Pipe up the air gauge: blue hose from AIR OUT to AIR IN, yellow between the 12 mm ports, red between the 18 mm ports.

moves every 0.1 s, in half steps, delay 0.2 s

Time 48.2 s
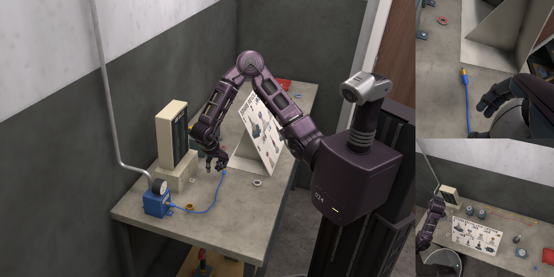C533 R502696503479598494582520553026t512520605i520558605m505559605r492534555l482533550e532603517

hold
hold
R499502502
hold
hold
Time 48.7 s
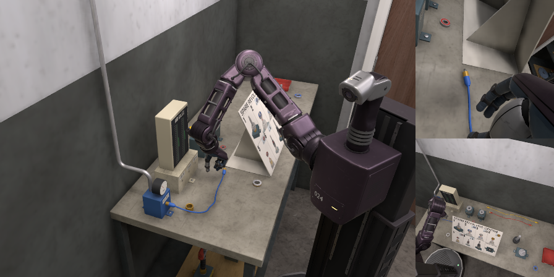C533 R502696503479598495582520554026t512520605i520558605m505559605r492534555l482533550e530603519

hold
R509502506501510498500
R514506516503520497500
R522510525504528495500
R526512528504532493500
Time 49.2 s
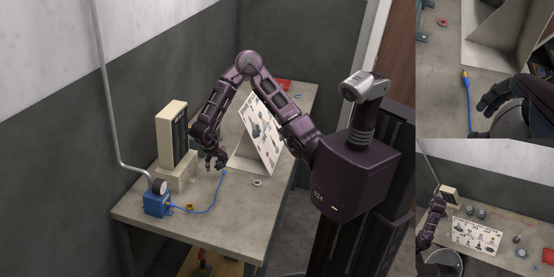C533 R503696505480598496584519550026t512520605i520558605m505559605r492534555l482533550e530603519

R527514530504536493500
R525514530504536493500
R523512529503536490500
R521512529501534490500
R522512527500534492500
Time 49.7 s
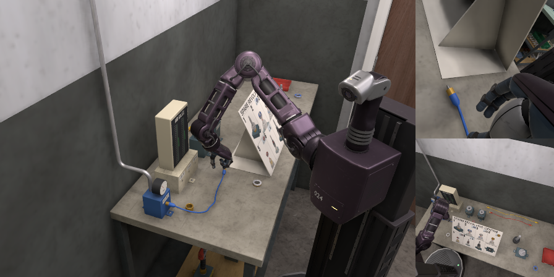C533 R509700513486599504596513523026t512520605i520558605m505559605r492534555l482533550e532605523

R520512524502532492500
R516508519502528494500
R513506514502524494500
R508504510501518496500
R507504506501512496500
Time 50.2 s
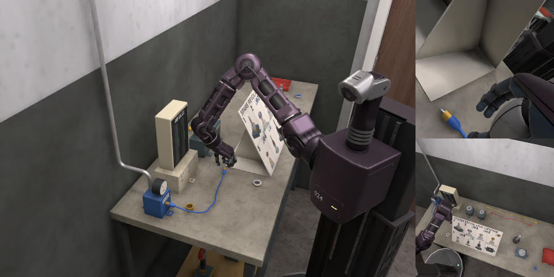C533 R514703519494600507600506497026t512520605i520558605m505559605r492534555l482533550e533608528

R503502503
R502500501500502500500
hold
hold
R500524506500498500500
